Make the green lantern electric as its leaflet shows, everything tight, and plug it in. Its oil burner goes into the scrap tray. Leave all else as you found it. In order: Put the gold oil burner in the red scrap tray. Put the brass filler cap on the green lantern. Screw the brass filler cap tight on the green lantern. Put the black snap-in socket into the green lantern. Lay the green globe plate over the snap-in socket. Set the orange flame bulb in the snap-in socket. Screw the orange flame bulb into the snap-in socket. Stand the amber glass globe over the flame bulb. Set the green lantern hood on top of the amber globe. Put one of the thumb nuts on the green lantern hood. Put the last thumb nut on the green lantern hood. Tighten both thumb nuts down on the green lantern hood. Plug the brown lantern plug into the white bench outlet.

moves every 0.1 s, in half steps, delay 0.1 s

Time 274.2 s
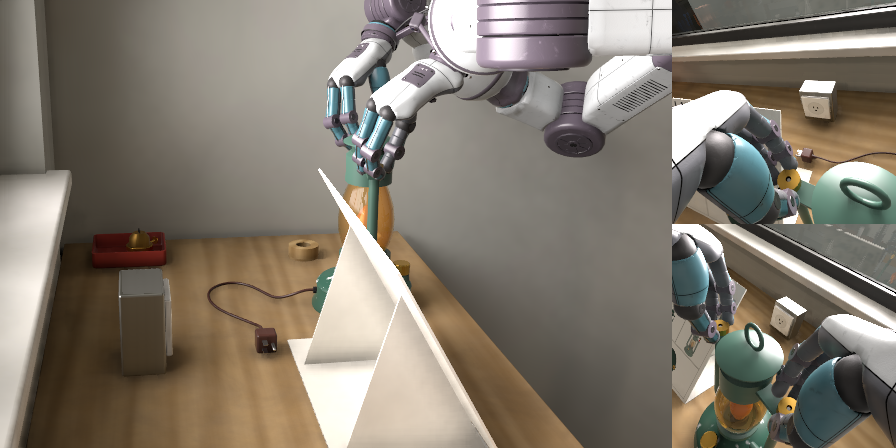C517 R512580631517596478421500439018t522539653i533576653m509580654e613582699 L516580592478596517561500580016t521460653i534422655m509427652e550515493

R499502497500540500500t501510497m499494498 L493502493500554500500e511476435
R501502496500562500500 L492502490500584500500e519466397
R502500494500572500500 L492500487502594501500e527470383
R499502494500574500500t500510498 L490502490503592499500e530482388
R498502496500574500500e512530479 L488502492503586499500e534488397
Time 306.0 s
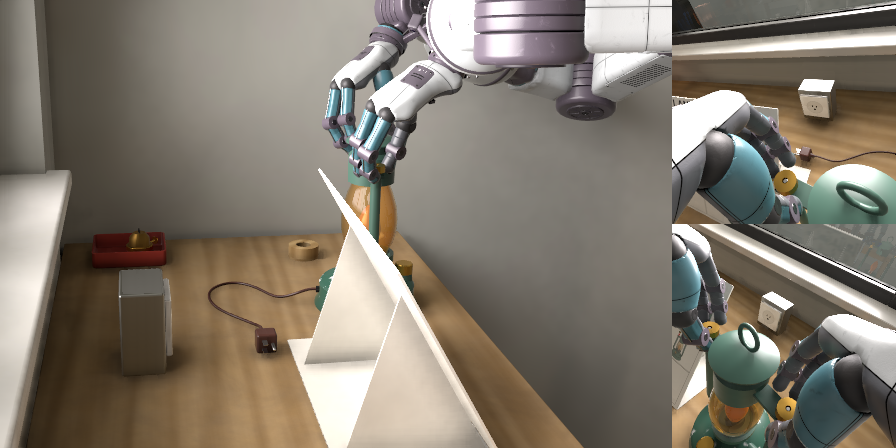C517 R512581632514596476415500448034t521531653i534585654m509586654e619567712 L516581593478596516560500580032t521468653i534415655m509416654e550515494

hold
Rt500503500i500499501m501499501 L499502502t500498500i500503499m500501500
Rt500506500i500495501m501496501 Lt500495500i500507499m500505500
Rt500509500i500492500m500492500 Lt500492500i500510500m500509500
Rt500505500m500490500 Li500503500m500506500
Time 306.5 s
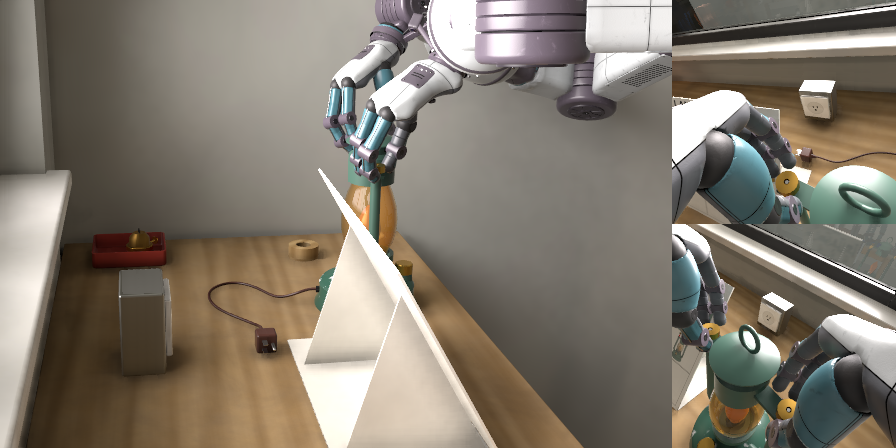C517 R513580632514596476415499448030t521533653i534584655m509584655e619567712 L516581593478596516560500580029t521467653i534418654m509417654e550515494

Rt500499500i500493500m500494500 Lt500498500i499499500m500499500
Rt500502499i500499500m500499500 Lt501495498i499500499m500499499
Rt501508498i500498499m500498498 Lt501491498i499503499m500501499
Rt501514496i499497498m499496497 Lt501495499i500501500m500500499
R500500500500506500500t501516496i499495498m499494497 L499500497500508500500t501495499i500501500
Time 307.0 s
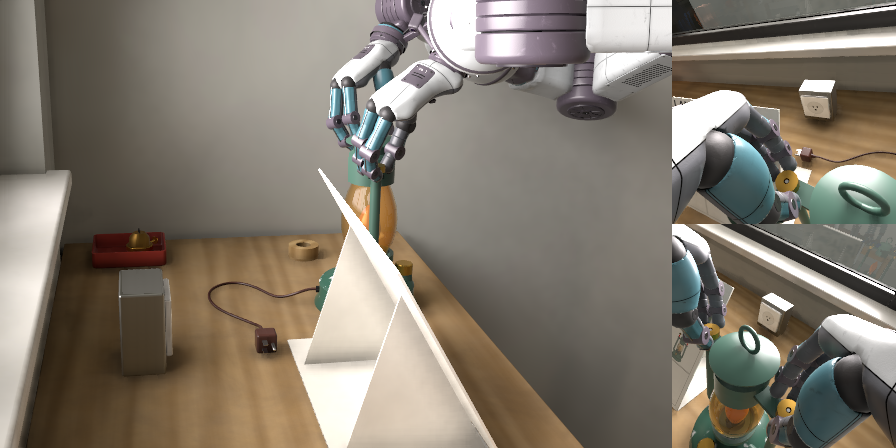C517 R513580632514596476415499448021t521536654i534576655m509578655e619567712 L516581593478596516560500580021t522463653i533422654m509422653e550515494

R498500499501528498500 L495500494500542500500t500494498i500502499m500500499
R499500497501552498500t501513497 L492500490500578500500t500493498i499503499m500501500e516468405
R501500496502564501500t500512497 L490500486500594500500t500492498i499504499m500502500e524464383
R502500494502566501500m500492497 L490500486503592499500e529472382
R499502497500566500500e506528485 L490500490503588499500t499489498i500505499m500503500e533486392
